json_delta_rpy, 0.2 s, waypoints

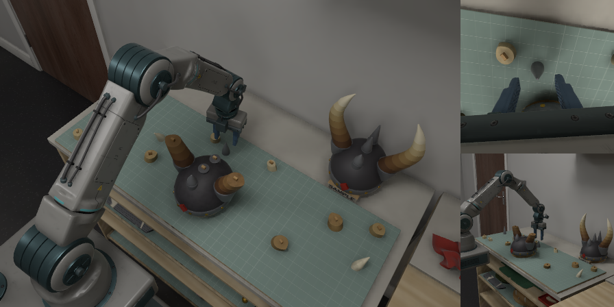R 635 16 86, 0 0 -100, 22 -97 0, 51. Base. Camera 9 -441 1042, 49 34 -80, 59 -80 2

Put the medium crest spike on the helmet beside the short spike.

{"arm": {"position": {"x": -1.3, "y": 0.3, "z": -23.1}}}
